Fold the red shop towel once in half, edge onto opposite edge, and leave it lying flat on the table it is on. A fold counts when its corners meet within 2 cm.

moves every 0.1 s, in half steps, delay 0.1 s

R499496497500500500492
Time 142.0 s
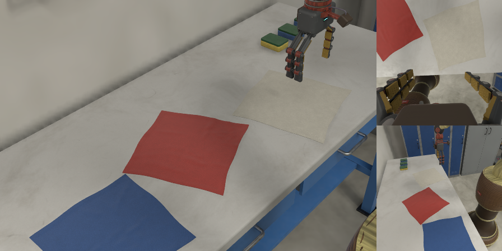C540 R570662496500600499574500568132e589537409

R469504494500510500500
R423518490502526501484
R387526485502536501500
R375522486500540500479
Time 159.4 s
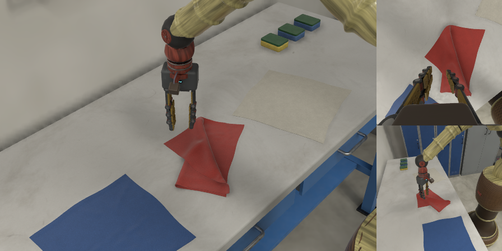C540 R478689484495600500599505485040e543564418

R447520567501516494500
R463516550500512496500
R485508524
hold
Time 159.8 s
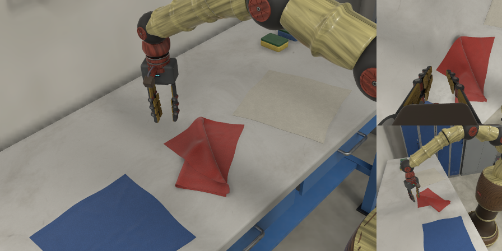C540 R466694498501600499597499474040e533583428

hold
hold
hold
hold
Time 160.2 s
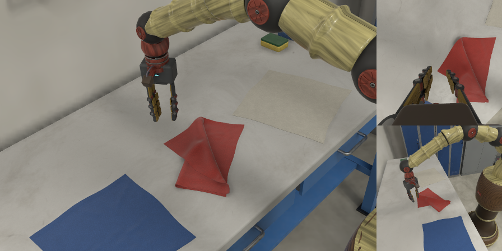C540 R467694498500600500597500474040e533582427

R501502503
hold
hold
hold
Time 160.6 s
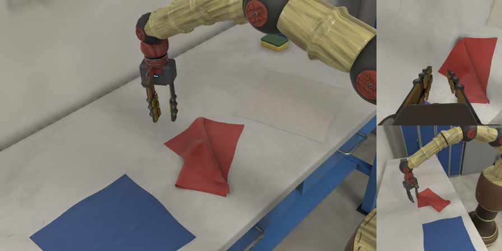C540 R466695499500600500597500474040e533583428

hold
R502516485500490500500
R500536470500480500500
R501552466500478500500
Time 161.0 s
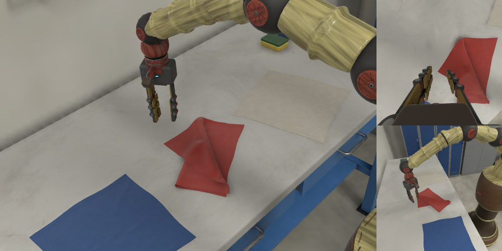C540 R466696498500600500597500477040e533583427

R499552472502482501500
R501552482500488500500
R505552491500494500500
R505546498
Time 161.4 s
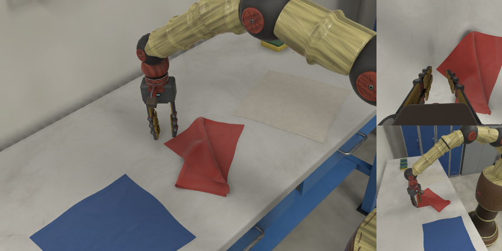C540 R466709492501600500599499490040e530588427

R504534500
R503516499
R503508499499500502493
R505508498
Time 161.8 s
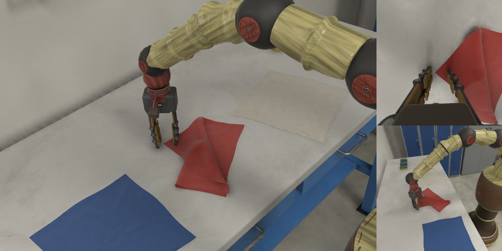C540 R466714492501600500600499490040e529590427

R510508499499500502486
R513508498
R514508496499500502479
R513508498
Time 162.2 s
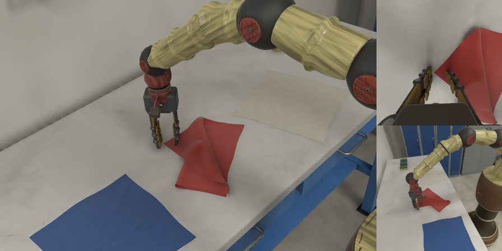C540 R467714492501600500600499490039e530590428

R513508498502500501479
R511508497
R512508495499500502492
R515508494
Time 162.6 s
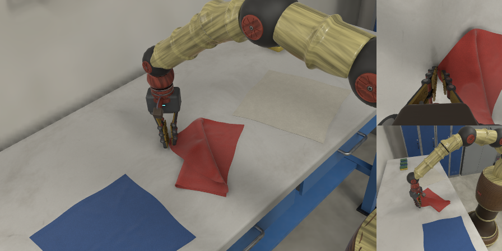C540 R468714492500600501600500490012e530589427

R515508494
R510508494500500500495
hold
hold
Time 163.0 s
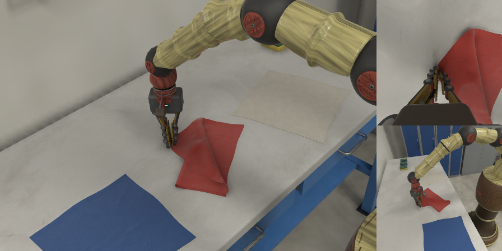C540 R470715492500600501600500491004e531588428

hold
hold
hold
hold
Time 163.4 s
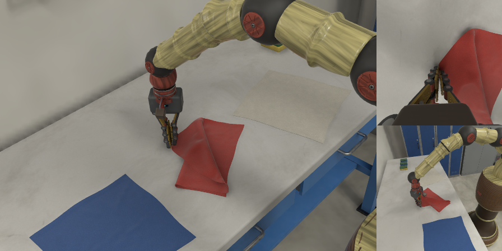C540 R469715492500600501600500491002e531588428

hold
hold
R523494499498494499500
R541480504498488499500
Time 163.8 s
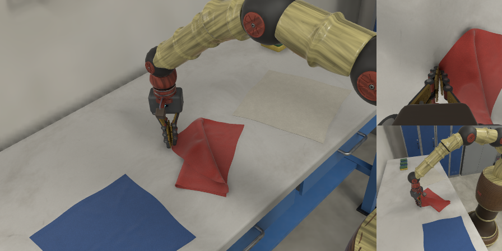C540 R470715492500600501600500491002e531588428

R548468508500486500500
R545458509500486500500
R542460507500486500500
R540464511500486500500
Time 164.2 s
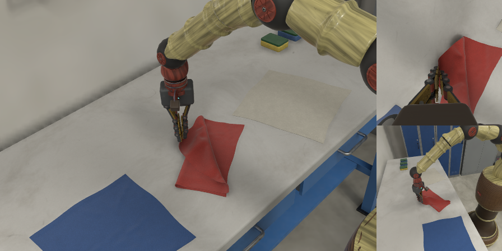C540 R479709493500600500600500501002e536581427

R543464513498486499500
R548462513498484499500
R553462516500482500500
R560466515501480503500
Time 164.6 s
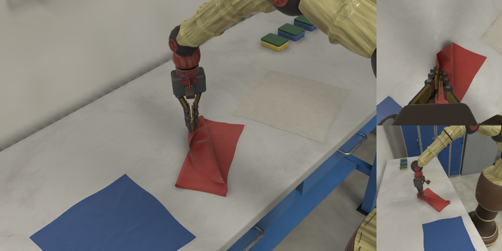C540 R488702496500600500599500512002e542575427

R565470515498480508500
R566476516495480513500
R565490518495480518500
R563504519494480519500
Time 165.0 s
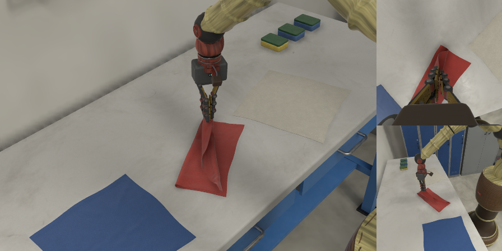C540 R500697499492600498596508526002e552568428

R562518516493484521500
R559524517491486525500
R556532515488488525500
R551536512488490525500
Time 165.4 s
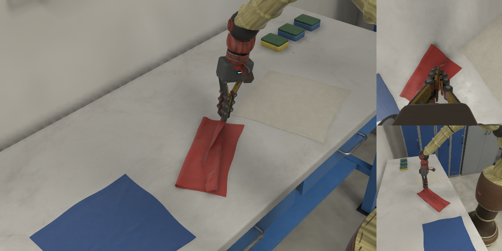C540 R513701503477597491590525536002e563568433

R543538510491492525500
R535536508492494523500
R528534504490498522500
R521530503491500520500
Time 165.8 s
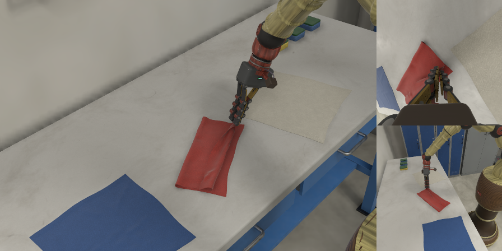C540 R522711506460589481581545538002e573578444

R512516502
hold
R500496496500500500500
hold
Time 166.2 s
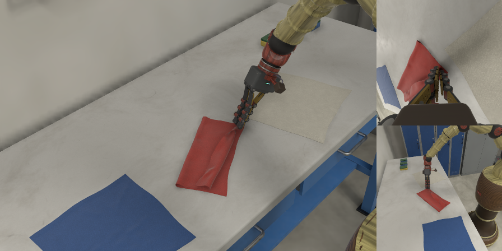C540 R523713506455587479579550537002e576581446

hold
R500496500
hold
R499494497
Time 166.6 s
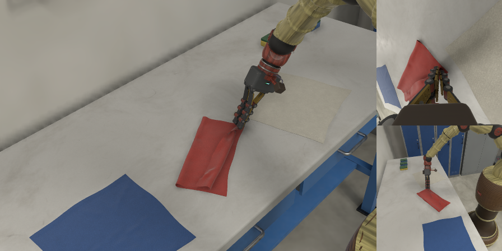C540 R523713506455587479579550536002e576581446

R498492495
hold
hold
R500498496
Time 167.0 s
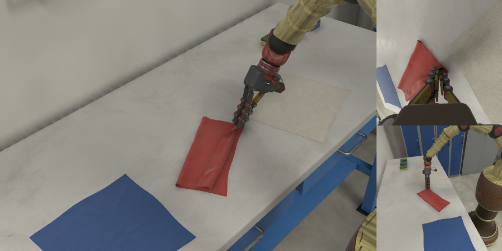C540 R523713506455587479579550536002e575581446

hold
R499496497500500500513
hold
hold
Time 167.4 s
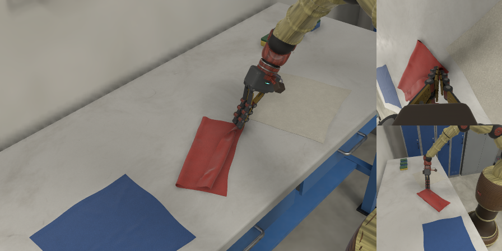C540 R523713506455587479579550536002e575581446

hold
hold
hold
hold
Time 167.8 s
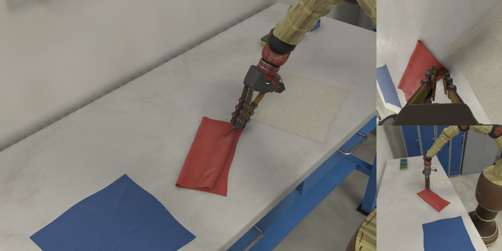C540 R523713506455587479579550536015e575581446

hold
R502496496503500495500
R502492496509500484500
R502488496513500473500
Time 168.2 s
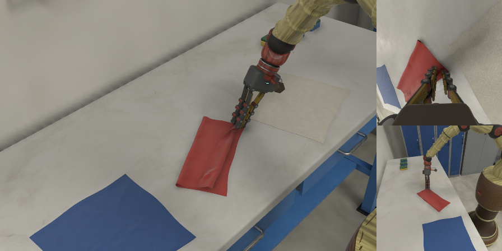C540 R523713506457588480580547537015e575580446

R507490499515500469500
R513496505516500468500
R518500508516500468500
R520500509516500468500
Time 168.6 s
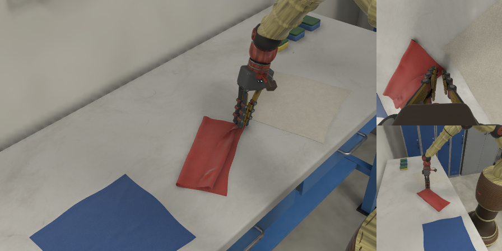C540 R525712507477597489588525541015e570575441

R524498506516500468500
R521490507514502471500
R516476504511506481500
R508462502505512491500
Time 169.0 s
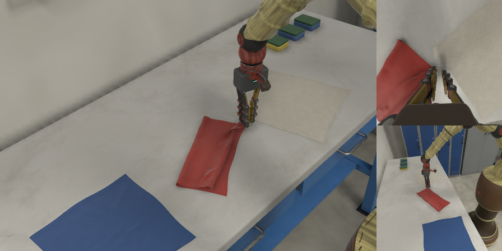C540 R530712509498600499591503541015e564573438

R498454499502520496500
R488454498501528498500
R471464491500532500500
R458472488500534500500
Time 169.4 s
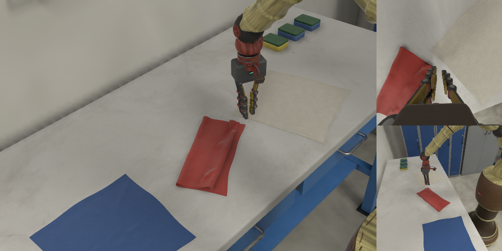C540 R529703509500600501597500526015e564568434

R451480485498536499500
R451486485500536500500
R457492487499534502500
R460496489499534502500
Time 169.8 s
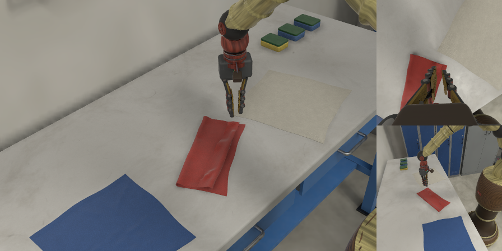C540 R519700507500600500600500500015e560568432

R462502490500534500500
R460508489500534500500
R462512490499534502500
R469510494501530503500
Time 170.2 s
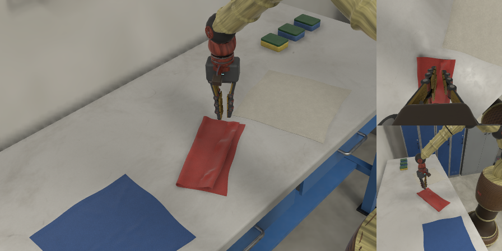C540 R510702505501600500597499476015e555570432

R484506496502516501500
R495498497
hold
hold
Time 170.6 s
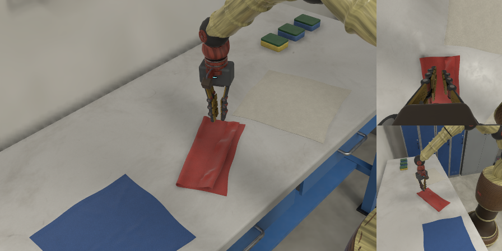C540 R507703505500600500594500466015e552572432

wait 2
R503498499
hold
R504496497
hold
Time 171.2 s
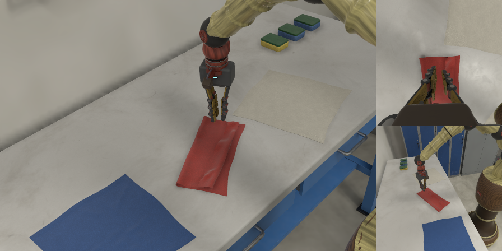C540 R507703505500600500594500466015e553572432

hold
R508496498499500497511
R513496498498500495522
R515498497497500494500
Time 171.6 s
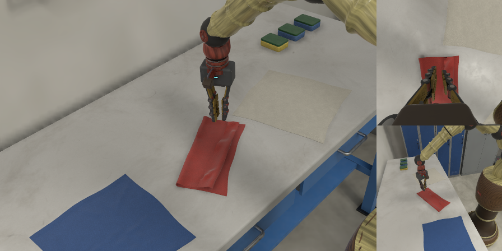C540 R508703505501600500594499466015e553572432

R514498496497500494534
R513500498498500495500
R514500496498500495540
R516502495498500495536
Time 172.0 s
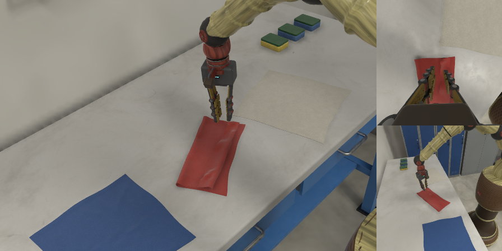C540 R510704505505600498594494466027e552573433

R515504497498500495539
R515508497497500494500
R516510495498500492531
R519518495499500493500
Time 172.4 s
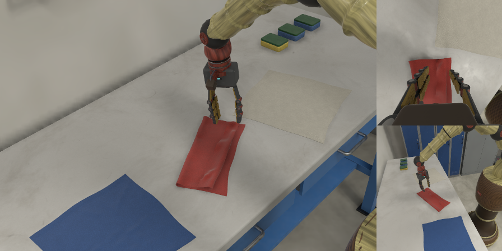C540 R513705504510599496593489466063e552574434

R518526492498500495500
R515532494
R508532498
R504520497
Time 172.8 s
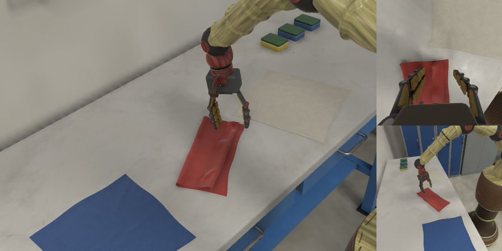C540 R516712503513599495593486466080e551578435

hold
hold
hold
R505496496
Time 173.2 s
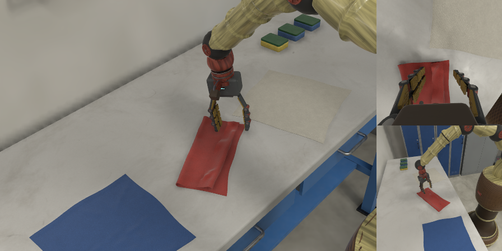C540 R517713503513599496593487466080e551579436

R507494495
R512494495
R513494493
R516494491
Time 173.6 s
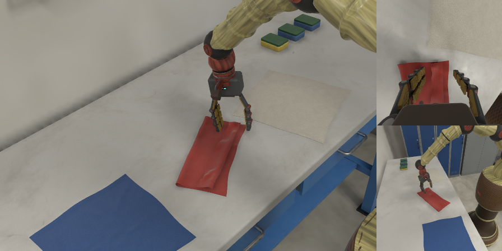C540 R518713503513599495593486466080e552578436

R518494492
R521496491
R523498492
R523496492
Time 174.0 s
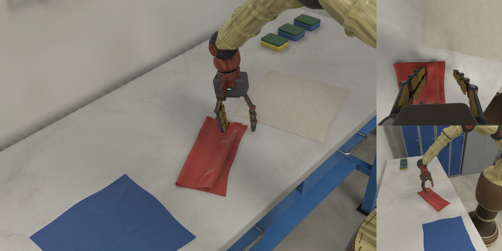C540 R522713501513599495593486466080e554576435

R523494492
R522496489
R519498490
R513496493
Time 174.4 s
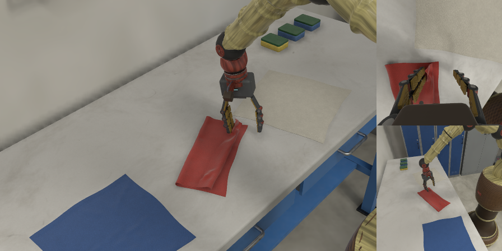C540 R526713500513599495593486466080e556574434

hold
hold
hold
hold
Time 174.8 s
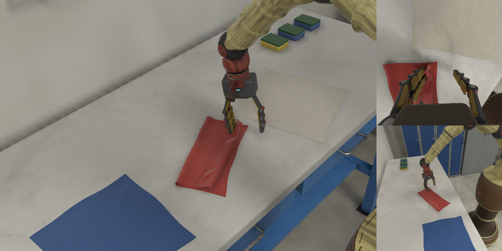C540 R527713499513599495593486466080e557573434

hold
R507492495500504500500
R512488491500510500500
R515488490500512500500
R515488490500512500500
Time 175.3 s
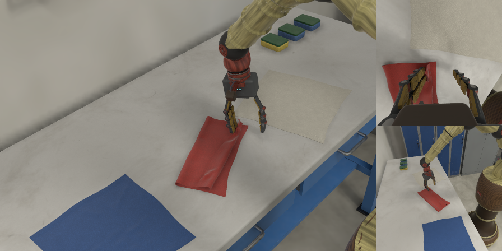C540 R528712499513599495592486463080e557572434

R516490488500512500500
R517492486500512500500
R518496485500512500500
R517496486500512500500
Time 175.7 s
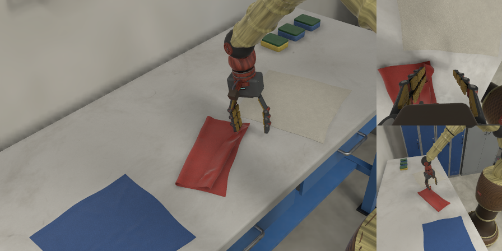C540 R531710497512599494588486455080e559570433

R518500485500512500500
R516500484500510500500
R511498488500506500500
hold
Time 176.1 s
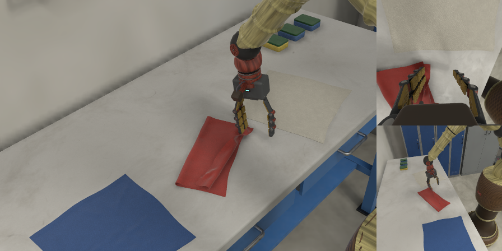C540 R535711494512599493584486448080e561568432

hold
hold
hold
hold
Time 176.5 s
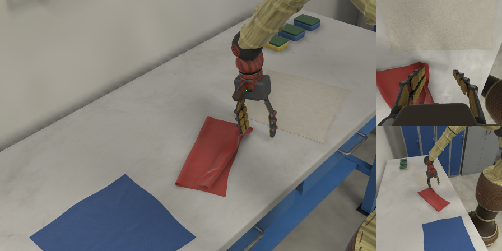C540 R535711493512599493584486447080e562568432

R495498488500504500500
R489498478500506500500
R486498472500508500500
R484498471500508500500
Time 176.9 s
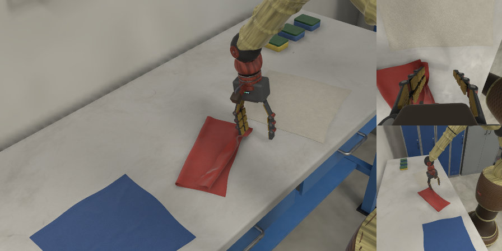C540 R534711491511599492582486445080e561568431

R486498472500508500500
R488498473500506500500
R488496473500506500500
R488496473500506500500
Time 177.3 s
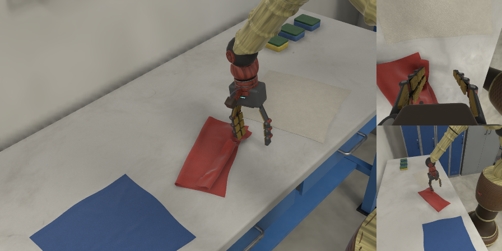C540 R530711485511599492579486441080e559566428

R486496472500506500500
R489498471500506500500
R487496470500506500500
R487496470
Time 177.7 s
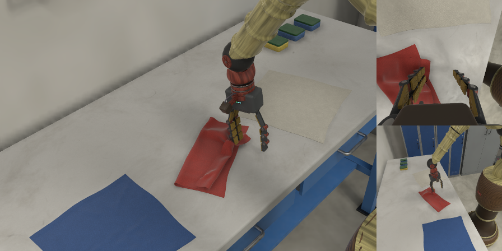C540 R528711480511599492576486437080e558565426

R489496471
R490498469
R489498471
R489496471
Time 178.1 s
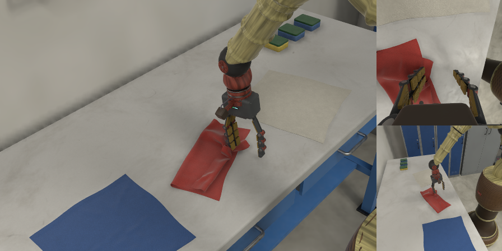C540 R525711474511599491576486436080e556563423

R490496469
R491496470
R495498481
hold
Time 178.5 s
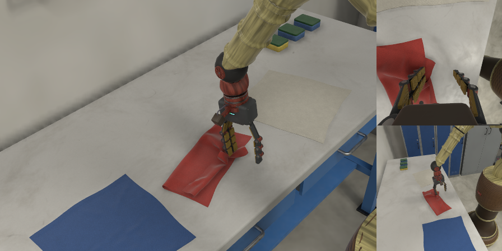C540 R522711468511599492576486436080e554562419

hold
hold
R510492510
R516488520
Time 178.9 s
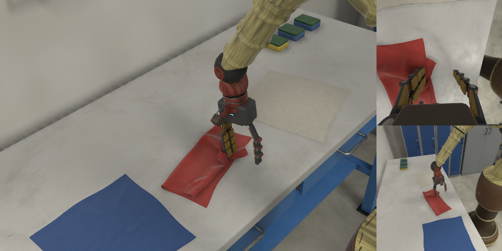C540 R522711468511599491576486436080e554562419

R515480527
R510474524
R504462518
R495458509
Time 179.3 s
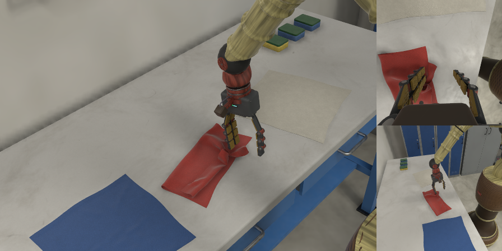C540 R524707473511599491576486436080e556561421

R476460489500502500500
R458470468
R444478453500502500500
R438484447
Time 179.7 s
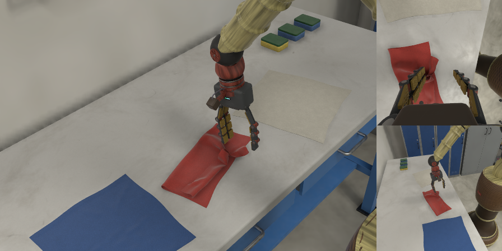C540 R518700470511599491575486436080e556558417

R433488443
R431494443
R432508446499502502500
R435522453
